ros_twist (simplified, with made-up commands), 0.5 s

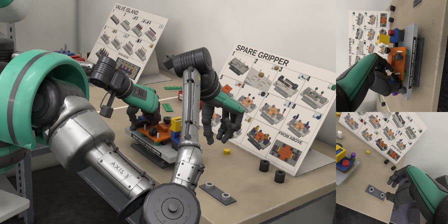R 364 -443 154, 0 0 -100, 87 -50 0, 19, tips 15 30 124, 24 64 125, 6 64 125, -10 40 66, -22 39 59. L 493 -191 89, 53 23 -82, -40 92 0, 20, tips 15 -22 124, 15 -71 126, 6 -44 74, -10 -40 66, -21 -39 59. Base. Camera -583 -725 593, 85 37 -36, 42 -91 6

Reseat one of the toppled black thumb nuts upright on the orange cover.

right_twist: {linear: {x: 0.000, y: 0.000, z: 0.000}, angular: {x: 0.00, y: 0.00, z: 0.00}}
right_gripper: {position: 0.019}
right_thumb: {thumb_x: 0.000, thumb_y: 0.000, thumb_z: 0.000}
right_index: {index_x: 0.000, index_y: 0.000, index_z: 0.000}
right_middle: {middle_x: 0.000, middle_y: 0.000, middle_z: 0.000}
right_ring: {ring_x: 0.000, ring_y: 0.000, ring_z: 0.000}
right_little: {little_x: 0.000, little_y: 0.000, little_z: 0.000}
left_twist: {linear: {x: 0.000, y: 0.000, z: -0.002}, angular: {x: 0.00, y: 0.00, z: 0.00}}
left_gripper: {position: 0.014}
left_thumb: {thumb_x: 0.000, thumb_y: -0.008, thumb_z: 0.000}
left_index: {index_x: 0.000, index_y: 0.011, index_z: 0.000}
left_middle: {middle_x: 0.000, middle_y: 0.000, middle_z: 0.000}
left_ring: {ring_x: 0.000, ring_y: 0.000, ring_z: 0.000}
left_little: {little_x: 0.000, little_y: 0.000, little_z: 0.000}
cmd_vel: {linear: {x: 0.000, y: 0.000}, angular: {z: 0.000}}
